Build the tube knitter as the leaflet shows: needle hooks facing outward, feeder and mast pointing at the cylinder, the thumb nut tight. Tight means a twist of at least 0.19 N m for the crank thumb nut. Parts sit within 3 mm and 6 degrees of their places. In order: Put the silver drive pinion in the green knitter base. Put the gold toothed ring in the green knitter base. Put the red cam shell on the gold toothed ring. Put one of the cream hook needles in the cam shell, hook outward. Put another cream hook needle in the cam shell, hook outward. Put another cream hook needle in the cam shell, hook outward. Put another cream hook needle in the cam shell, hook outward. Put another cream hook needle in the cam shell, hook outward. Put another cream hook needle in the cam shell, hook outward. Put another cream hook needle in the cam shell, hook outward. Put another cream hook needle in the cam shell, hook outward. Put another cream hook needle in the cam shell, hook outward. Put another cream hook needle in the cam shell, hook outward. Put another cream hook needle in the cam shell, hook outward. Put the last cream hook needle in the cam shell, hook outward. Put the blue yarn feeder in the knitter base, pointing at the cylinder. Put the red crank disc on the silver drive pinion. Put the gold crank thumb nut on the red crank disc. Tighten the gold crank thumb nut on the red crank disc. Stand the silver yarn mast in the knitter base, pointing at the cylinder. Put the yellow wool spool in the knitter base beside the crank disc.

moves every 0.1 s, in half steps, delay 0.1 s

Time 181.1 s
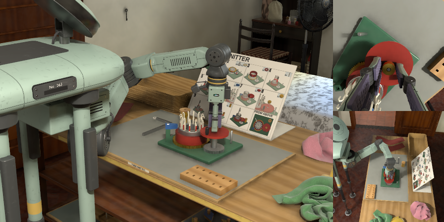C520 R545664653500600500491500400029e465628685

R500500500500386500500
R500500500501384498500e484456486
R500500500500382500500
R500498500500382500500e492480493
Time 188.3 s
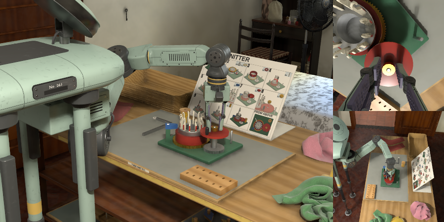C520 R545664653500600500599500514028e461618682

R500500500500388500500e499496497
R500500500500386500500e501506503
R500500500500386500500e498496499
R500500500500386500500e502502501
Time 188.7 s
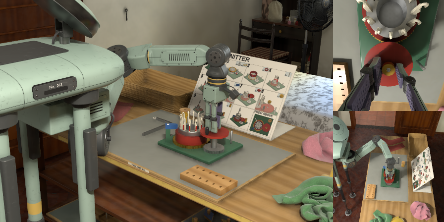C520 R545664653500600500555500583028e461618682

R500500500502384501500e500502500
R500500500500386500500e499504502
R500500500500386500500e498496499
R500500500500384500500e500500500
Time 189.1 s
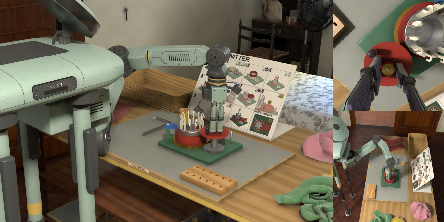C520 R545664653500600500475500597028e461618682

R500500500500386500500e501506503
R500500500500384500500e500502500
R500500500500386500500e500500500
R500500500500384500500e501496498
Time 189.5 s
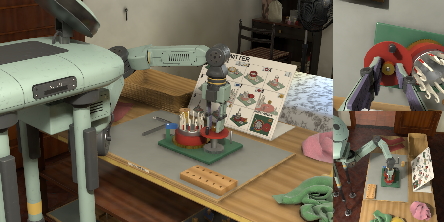C520 R545664653500600500411500545028e461618682

R500500500500392500500e501496498
R500500500500414500500e501504503
R500500500500446500472
R500500500500476500500
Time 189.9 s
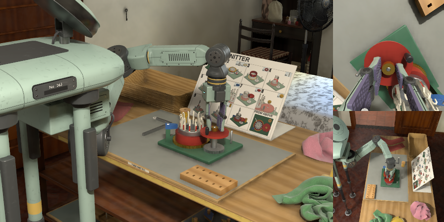C520 R545664653500600500404500470028e461618682

hold
hold
R500500500500500500500
hold
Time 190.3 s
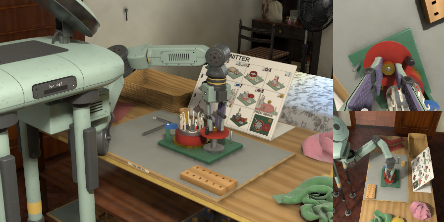C520 R545664653500600500408500460023e460617682

hold
hold
R500500500500550500500e508524509
R500500500500598500500
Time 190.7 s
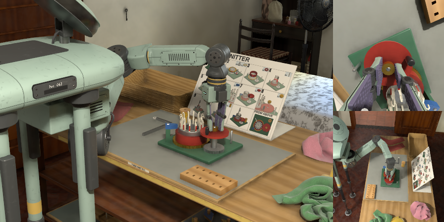C520 R545664653500600500407500464023e460617682

R500500500500616500500
R500500500500620500500
R500500500500620500500e507516504
R500500500500622500500
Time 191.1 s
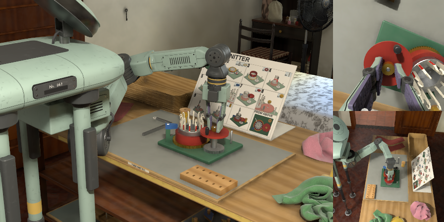C520 R545664653500600500412500547023e463625684

R500500500500620500500e499494497
R500500500500618500500
R500500500500620500500e499494497
R500500500499622502500
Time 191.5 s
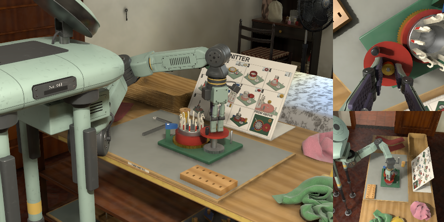C520 R545664653500600500481500598022e464626684

R498500499500622500500e499492497
R498500499500622500500
R498500499500622500500e500498500
R500500500500620500500e500500500
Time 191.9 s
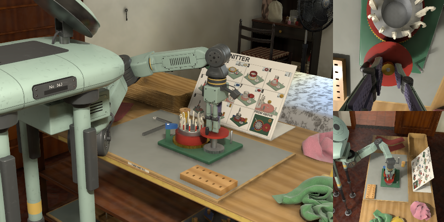C520 R545664653500600500565500576022e464626685

R498500499500620500500e499494497
R497500501502614501500e503500499
R497500501502588501500
R499500502500552500500
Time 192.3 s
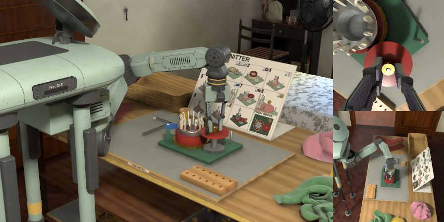C520 R545664653500600500600500502022e463626684

R499500502499524502500
hold
hold
R497500501500518500500e491478495
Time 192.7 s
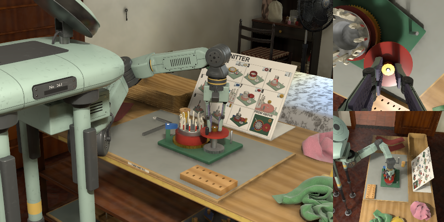C520 R545664653500600500599500486022e464628685

R497500501500538500500e491478495
R497500501502546501500
R499500502502546501500
R499500502500544500500
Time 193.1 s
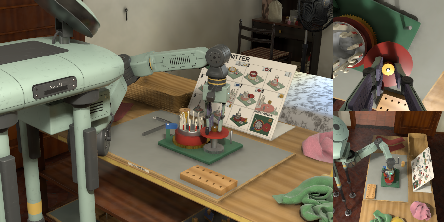C520 R545664653500600500592500461022e463626684

R499500502500540500500
R497500501500536500500e499492497
R497500501502532501500e492476493
R497500501502524501500
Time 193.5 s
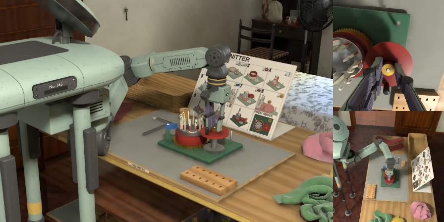C520 R546664653500600500578500437022e464627685

R497500501499516502500
R497500501499512502500
R497500501500510500500
R497500501502510501500
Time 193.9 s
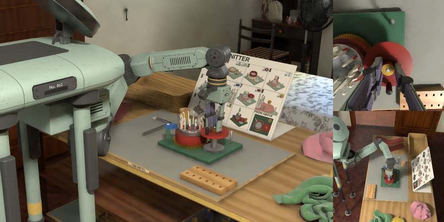C520 R546665653500600500570500429022e464626684

R499500502502510501500
R499500502500510500500
R499500502500510500500
R499500502500510500500
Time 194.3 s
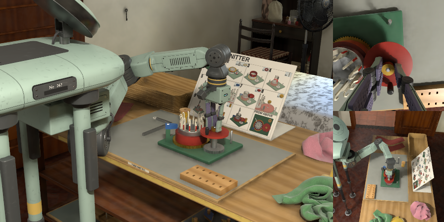C520 R545665653500600500565500424022e464626684

R499500502502510501500
R499500502502510501500
R499500502500512500500
R499500502500518500500
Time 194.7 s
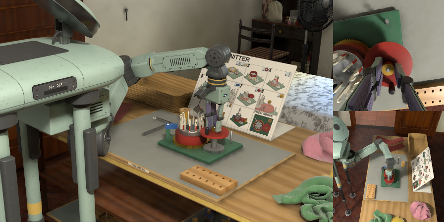C520 R545665653500600500560500420022e464627685

R499500502500524500500e500500500
R499500502500526500500e495484496
R499500502500528500500e491478495
R499500502502528501500
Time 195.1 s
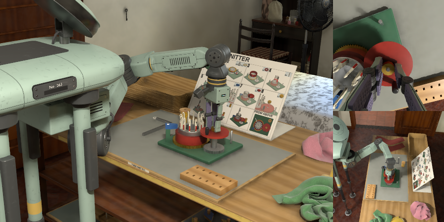C520 R545664653500600500546500411022e464626684

R501500503502528501500
R501500503500528500500
R501500503500528500500
R500500500500498500500
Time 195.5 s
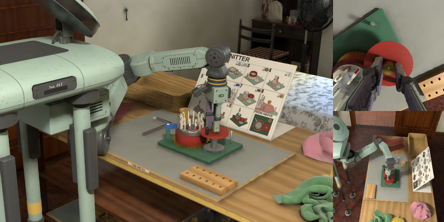C520 R545665653500600500527500404022e464626684

hold
hold
hold
hold
R500500500500498500515
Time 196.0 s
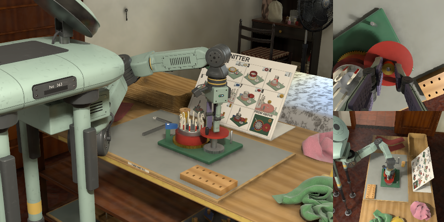C520 R545665653499600500530500405022e464626684

R500500500500500500506
hold
hold
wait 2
R499468502500492500500
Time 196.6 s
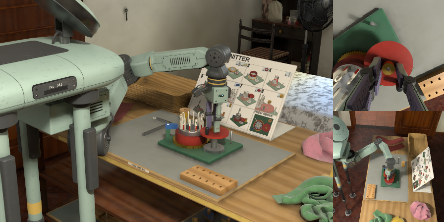C520 R545665653499600500530500405028e464626684

R496438507501482498494
R485426520501452498500
R475434536503422497500
R466446550503408497500
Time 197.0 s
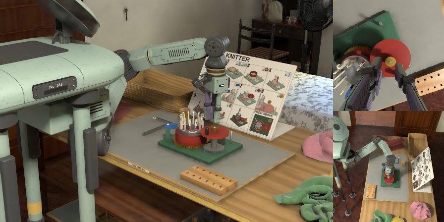C520 R544654655500600500546500411024e462620683

R460460554503408497500e441452482
R455470563503404497500e437456481
R453480564504408499500e451486494
R454490567504408499500e456496498
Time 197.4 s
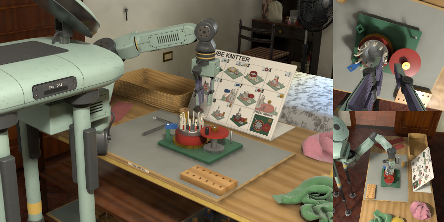C520 R536645667502600504592500461022e449610679

R453498569504408499500
R451502568504406501500e460492495
R450506565504408501500e472504501
R451516568505404504500e470500496
